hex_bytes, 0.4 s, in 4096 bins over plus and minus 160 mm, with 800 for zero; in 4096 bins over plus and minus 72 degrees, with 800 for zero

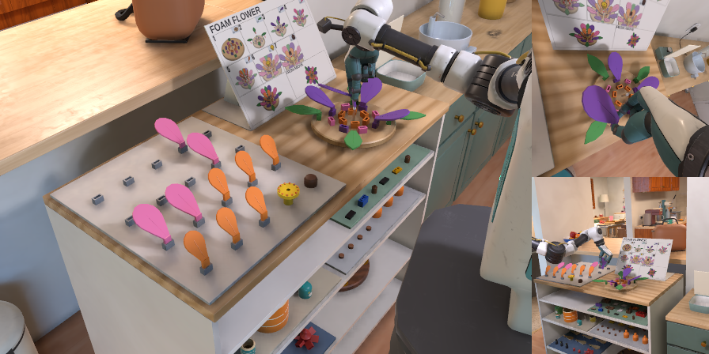R 204 621 1180, 1 95 -32, -5 32 95, 4, tips 15 32 124, 16 59 125, 6 45 63, -10 42 56, -22 42 51. Base. Camera 774, -1 59 81, 100 2 0

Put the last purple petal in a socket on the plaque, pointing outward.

82E8737997B778C662FFF800800800800800800800800800800800800800800800800800800
